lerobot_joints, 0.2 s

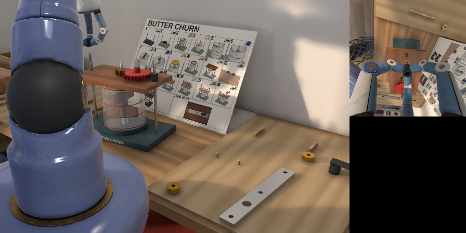R joints -44 32 2 75 -3 73 62, 435 375 242, 3 -2 -100, 97 -25 4, 13, tips 0 -16 132, 12 6 132, -12 7 132. Torso joints 583. Base. Camera -228 -477 475, 71 59 -39, 64 -77 -1
{"j1.pos": -44.4, "j2.pos": 31.5, "j3.pos": 2.4, "j4.pos": 75.3, "j5.pos": -3.4, "j6.pos": 72.6, "j7.pos": 62.2, "grip.pos": 9, "thumb_x.pos": 0.0, "thumb_y.pos": -15.7, "thumb_z.pos": 131.7, "index_x.pos": 12.2, "index_y.pos": 6.3, "index_z.pos": 131.7, "middle_x.pos": -11.6, "middle_y.pos": 6.6, "middle_z.pos": 132.3, "t1.pos": 583.5, "forward.pos": 0.0, "left.pos": 0.0, "turn_left.pos": 0.0}

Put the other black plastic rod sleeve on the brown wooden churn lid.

{"j1.pos": -44.4, "j2.pos": 31.8, "j3.pos": 2.4, "j4.pos": 76.0, "j5.pos": -3.4, "j6.pos": 71.7, "j7.pos": 62.3, "grip.pos": 0, "thumb_x.pos": 0.0, "thumb_y.pos": -11.6, "thumb_z.pos": 129.0, "index_x.pos": 7.9, "index_y.pos": 2.9, "index_z.pos": 128.7, "middle_x.pos": -7.1, "middle_y.pos": 3.7, "middle_z.pos": 129.5, "t1.pos": 583.5, "forward.pos": 0.0, "left.pos": 0.0, "turn_left.pos": 0.0}
